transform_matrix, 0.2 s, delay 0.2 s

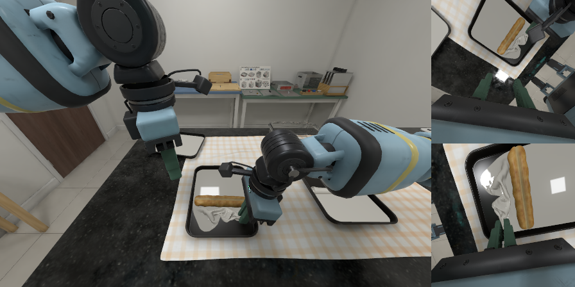R 409 -71 25, 0 23 -97, 100 1 0, 6. L 426 85 192, 1 -5 -100, -93 -37 1, 46. Base. Head 0 35. Camera 216 0 387, 82 0 -57, 0 -100 0
right matrix: -0.005 1.000 -0.002 0.409 0.974 0.005 0.228 -0.071 0.228 0.000 -0.974 0.025; gripper: 0.006
left matrix: 0.366 -0.931 0.014 0.426 -0.929 -0.366 -0.054 0.085 0.055 0.006 -0.998 0.192; gripper: 0.046
base: 0.000 0.000 0.000
head: 0.001 0.612

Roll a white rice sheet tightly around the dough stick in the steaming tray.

right matrix: -0.005 1.000 -0.001 0.409 0.960 0.005 0.281 -0.074 0.281 0.000 -0.960 0.026; gripper: 0.007
left matrix: 0.107 -0.994 0.006 0.419 -0.992 -0.107 -0.066 0.070 0.066 0.001 -0.998 0.148
